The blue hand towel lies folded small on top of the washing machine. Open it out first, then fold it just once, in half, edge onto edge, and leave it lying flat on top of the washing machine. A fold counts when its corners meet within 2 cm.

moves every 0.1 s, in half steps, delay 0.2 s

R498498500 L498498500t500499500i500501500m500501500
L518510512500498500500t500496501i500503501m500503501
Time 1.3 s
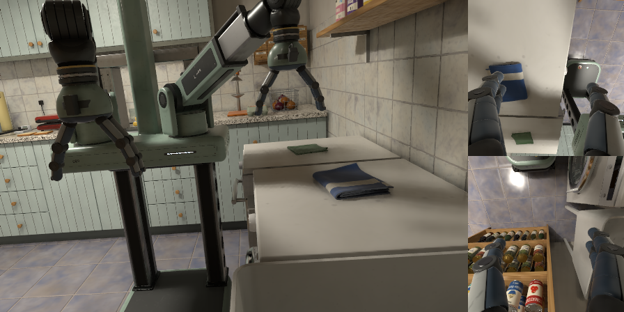C514 R437532384500600500600500496126t500425646i512574647m488574647e427477407 L533519442500600500400500504126t500575645i512426647m488426647e518468459

L547528530500494500500t500486504i500511503m500511503
L574546548500492500500t500495500i500505500m500505500
L589558560500490500500t500497499i500504499m500504499
L597566564500490500500t500495497i500507498m500507498
L597570564500490498500t500498500i500501500m500501500
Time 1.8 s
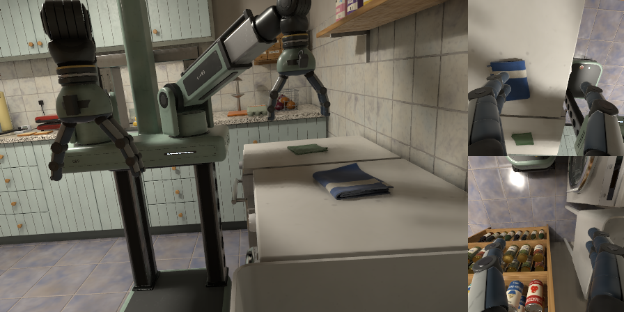C514 R437532384500600500600500496126t500425646i512574647m488574647e427477407 L540523446500600500400500501115t500566647i512434648m488434648e522471462

L597574564500490498500t500489502i500508502m500508502
L595578563500490498500t500494500i500505500m500505500
L591582560500490498500t500492499i500509499m500509499
L588586558500490498500t500495498i500507498m500507498
L583588554500492498500t500495499i500502499m500502499
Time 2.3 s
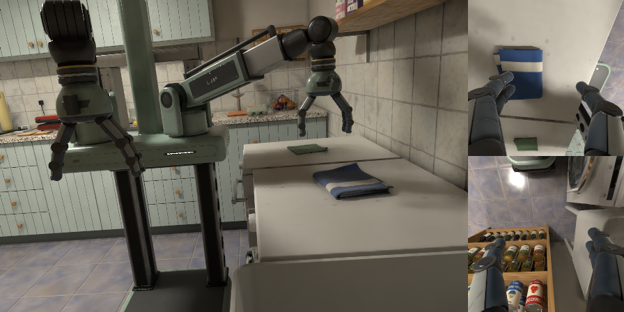C514 R437532384500600500600500496126t500425646i512574647m488574647e427477407 L559538458499600500400499495098t500557647i512442648m488442648e538482471

L575590551500492498500t500495500i500504500m500504500
L566592545500492498500t500501500i500504500m500504500
L557590539t500491501i500513500m500513500
L541572529t500498500i500503500m500503500
L523544517t500491500i500507500m500507500
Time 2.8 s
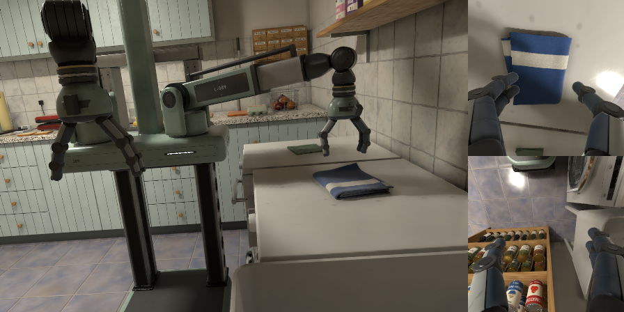C514 R437532384500600500600500496126t500425646i512574647m488574647e427477407 L575556468500600500401500489085t500552646i512449647m488449647e552496479

L509520508500498500500t500502499i500496500m500496500
hold
hold
Lt500502500
hold
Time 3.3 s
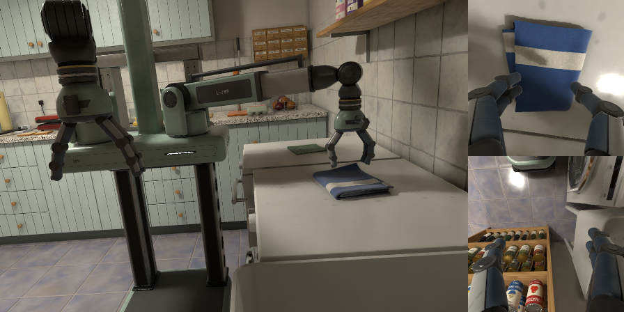C514 R437532384500600500600500496126t500425646i512574647m488574647e427477407 L579564471500600500401500487079t500549646i512452647m488452647e557504482

hold
L498496500
L496494499
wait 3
L498502500
L497524505
L494550509
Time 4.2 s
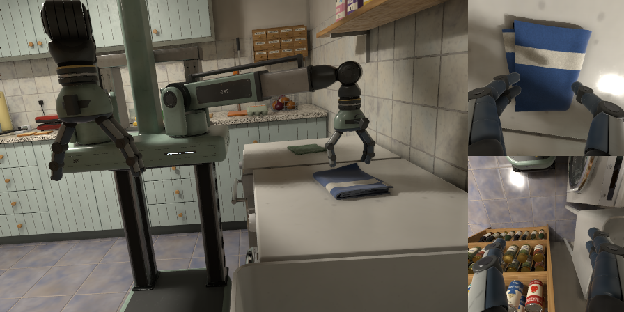C514 R437532384500600500600500496126t500425646i512574647m488574647e427477407 L579564471500600500401500487082t500550646i512451647m488451647e557504482

L493566513
L492566510
L494558507
L494548499
L495532474500502498500
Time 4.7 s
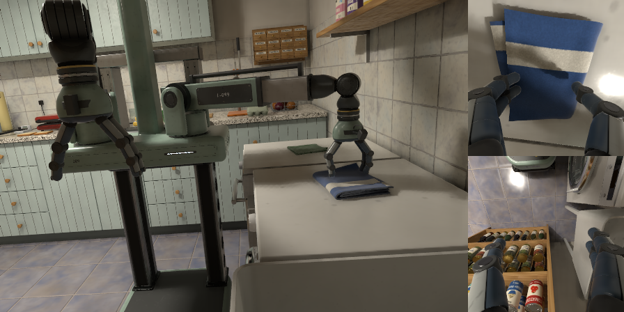C514 R437532384500600500600500496126t500425646i512574647m488574647e427477407 L578573473500600500401500487082t500550646i512451647m488451647e556511483

L491518447500506498500
L489512416500510500500
L487512397500514502500
L487512387500516502500t500502500
L486512383500516502500
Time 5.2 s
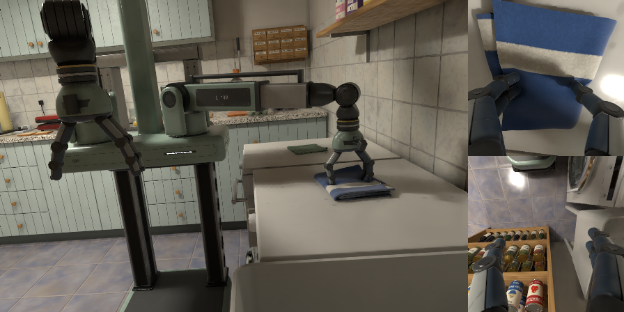C514 R436532385500600500600500496126t500425646i512574647m488574647e427477407 L577578468501600500401501489081t500549645i512451646m488451646e555516479

L485510380498516502500
L484510382498516502500i500501501m500501501
L484510390500514502500
L488512403500512502500t500503501
L490512432
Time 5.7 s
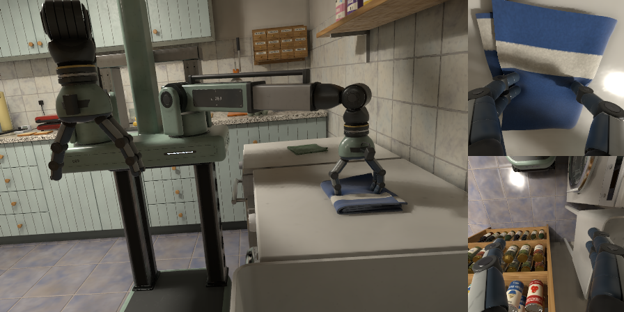C514 R436532385500600500600500496126t500425646i512574647m488574647e427477407 L575578446501600500400501499081t500549645i512451646m488451646e554516460

L494512460500506502500
Lt500502500
hold
hold
Lm500499500
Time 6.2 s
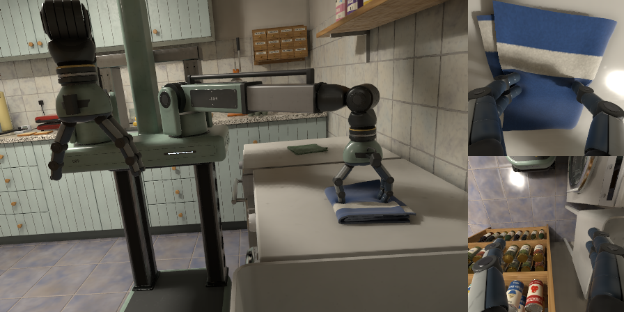C514 R436532385500600500600500496126t500425646i512574647m488574647e427477407 L574578434501600500400501505081t500550646i512452647m488452647e554516449

L499506496t500501500
L508482500499502504500t500492500i500506500m500506500
L522454503498502510500t500483499i500513500m500513500
L554446514498504518500t500472496i500521498m500521498
L581452525499506524500t500470494i500523497m500523497
L593484532500506527500t500472491i500525494m500525494
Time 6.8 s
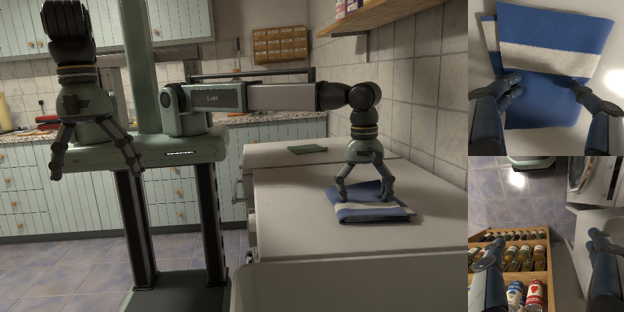C514 R436532384500600500600500496126t500425646i512574647m488574647e427477407 L575576434499600500400499506071t500544646i512456647m488456647e556514450

L588516529499506526500t500509503i500497501m500496501
L561540519
L532552511500502510500
L511550504i500494501
L502544502
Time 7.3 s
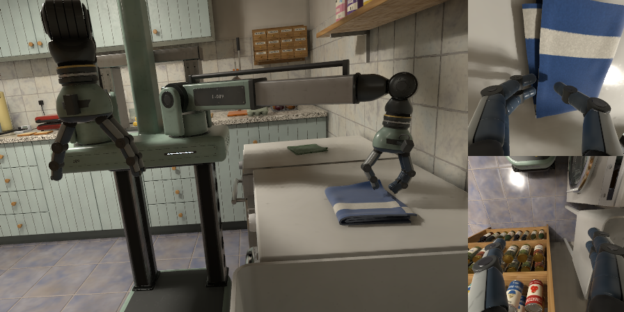C514 R437532384500600500600500496126t500425646i512574647m488574647e427477407 L590574438483599500402483509036t500526644i512473645m488473645e579513452

L498528502
Li500498501
L496522501i500497501m500497502
Li500496502
Li500495502m500496503
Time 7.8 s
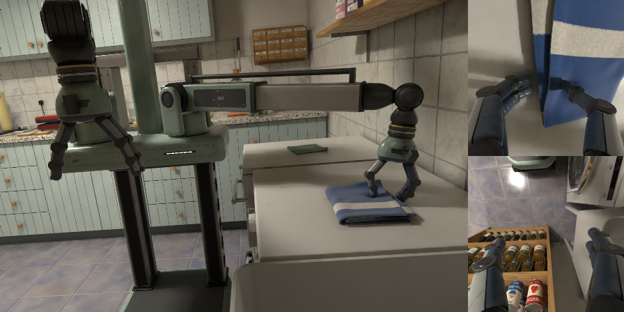C514 R436532384500600500600500496126t500425646i512574647m488574647e427477407 L592579439483599499402483510048t500534646i512470645m488469645e582518452

hold
L496520501i500494503m500495504
L496512501i500493503m500494504
L496504501
L496504501i500492502m500493503
hold
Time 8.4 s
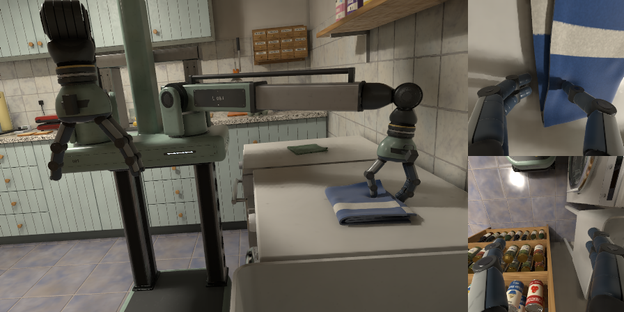C514 R436532384500600500600500496126t500425646i512574647m488574647e427477407 L592578439483599500402484510048t500534645i512469647m488469646e581517452

L498506502
Li500494500m500494501
Li500494500m500494501
hold
L500506502500500500500m500493501
L498494502500500490500i500496500
L496482501502500480500t500495500i500503500m500503500
L487480501502500480500i500509500m500506500
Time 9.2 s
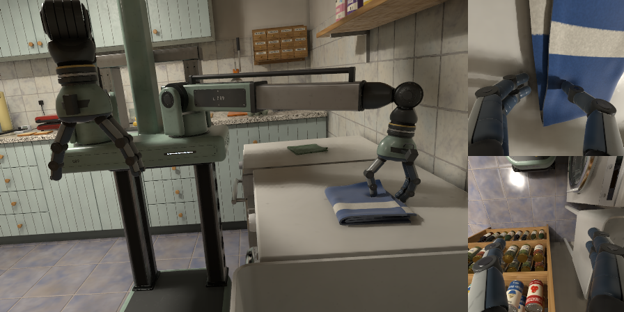C514 R436532384500600500600500496126t500425646i512574647m488574647e427477407 L592578439482598500402483510050t500534646i512465647m488468647e581517452

L479482502t500490500i500512500m500513499
L473490502t500488500i500513499m500514499
L471494502t500495500i500507499m500507499
L467494503t500495500i500506499m500507499
L467494503t500495500i500505500m500506500
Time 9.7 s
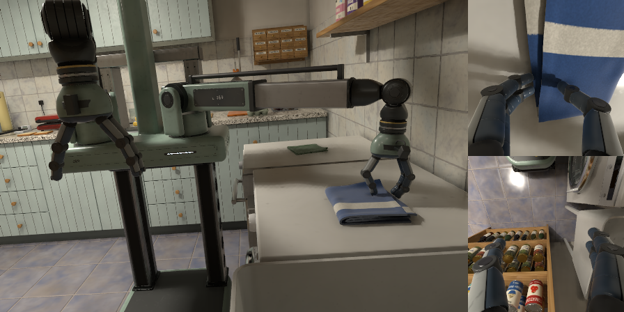C514 R437532384500600500600500496126t500425646i512574647m488574647e427477407 L590576439492600501401492510033t500525646i512474647m488476647e574514453

Li500505500
L485494501t500495500i500505500m500505500
L490480500t500495500i500505500m500506500
L490464500t500495500i500505500m500506500
L484450501t500495500i500505500m500506500
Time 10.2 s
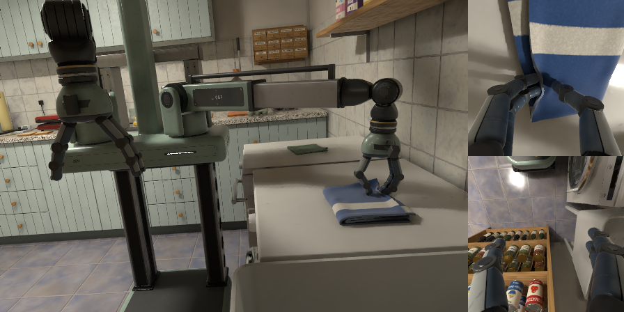C514 R437532384500600500600500496126t500425646i512574647m488574647e427477407 L585575440492600501401492510017t500517646i512482647m488484647e569514453

L479446502t500495500i500505500m500506500
L481458502t500495500i500505500m500506500
Lt500495500i500505500m500506500
Lt500495500i500505500m500506499
Lt500494500i500505500m500507499
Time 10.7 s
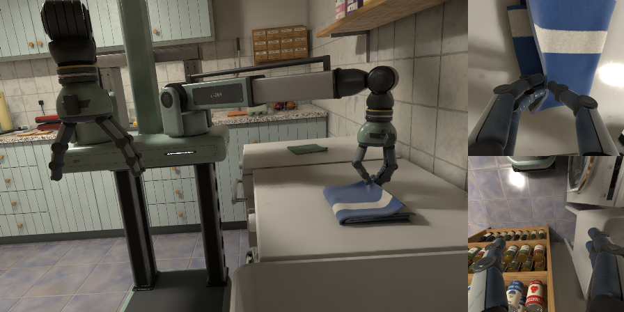C514 R437532384500600500600500496126t500425646i512574647m488574647e427477407 L582568440492600501401492510002t500510646i512489647m488493647e566507454

Lt500493499i500506500
Lt500498498i500507499
Lt500498498i500508499m500504498
Lt500491496i500506497m500508496
Lt500485494i500508496m500511495
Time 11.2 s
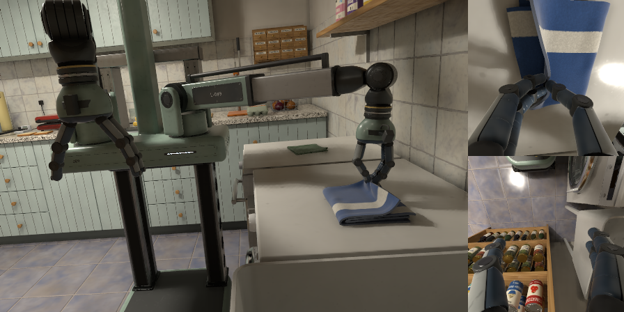C514 R437532384500600500600500496126t500425646i512574647m488574647e427477407 L582566440492600501401492510000t500508647i512493648m488494649e566506454

Lt500480491i500511493m500514493
Li500512494
hold
hold
Lt500483492
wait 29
L506512499
L513526499
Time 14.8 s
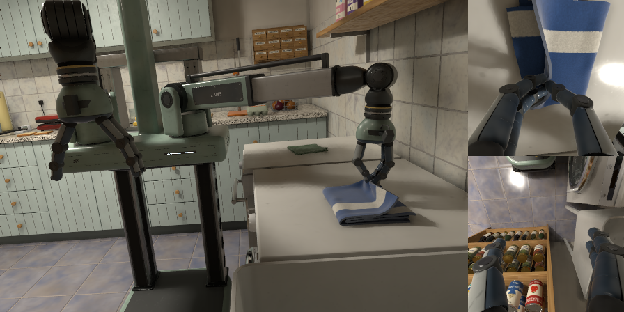C514 R437532384500600500600500496126t500425646i512574647m488574647e427477407 L582566440492600501401492510000t500507647i512493647m488496648e566506454

L516538499
L516540499
L519528498t500490494i500507496m500507495
L525514497t500497497i500502498m500501497
L535500497t500514499i500487499m500484499
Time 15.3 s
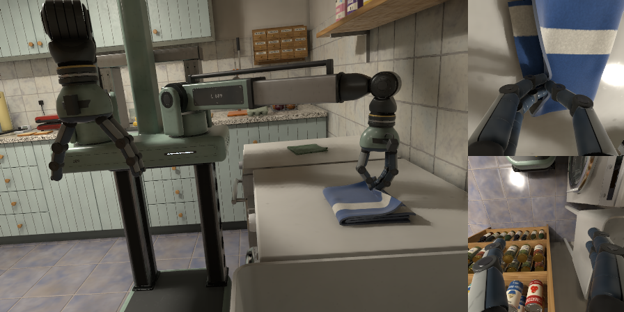C514 R437532384500600500600500496126t500425646i512574647m488574647e427477407 L584572440492600501401492510000t500507647i512493647m488496648e568510453

L544492493t500508500i500496500m500494500
L537494481498500510500t500516500i500484500m500483500
L523500470498500518500t500519500i500480500m500480500
L510512473498500520500i500482500
L503520484
